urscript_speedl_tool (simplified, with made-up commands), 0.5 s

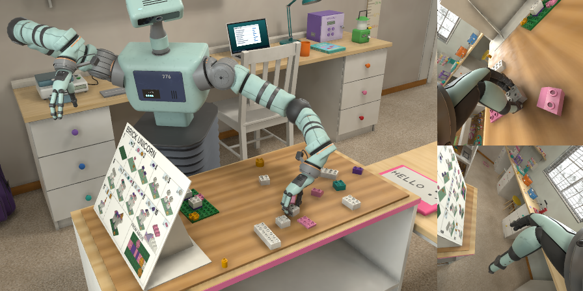R -467 465 1198, -1 100 -3, -20 -3 -98, 81, tips 13 -10 103, 18 89 104, 3 89 105. L 195 771 1094, -2 100 -2, 76 3 65, 28, tips 13 -18 104, 20 -59 105, 5 -59 105. Base. Camera 797, -2 45 89, 100 4 0

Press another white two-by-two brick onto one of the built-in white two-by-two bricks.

right: speedl(in_tool([0.000, 0.000, 0.000, 0.00, 0.00, 0.00]), a=5)
right: rq_move(0)
right: set_thumb([0.000, 0.000, 0.000])
right: set_index([0.000, 0.000, 0.000])
right: set_middle([0.000, 0.000, 0.000])
left: speedl(in_tool([0.001, -0.001, -0.040, 0.00, 0.00, 0.00]), a=5)
left: rq_move(213)
left: set_thumb([0.000, 0.000, 0.000])
left: set_index([-0.002, 0.004, -0.002])
left: set_middle([0.000, 0.002, 0.000])
set_base([0.000, 0.000, 0.000])
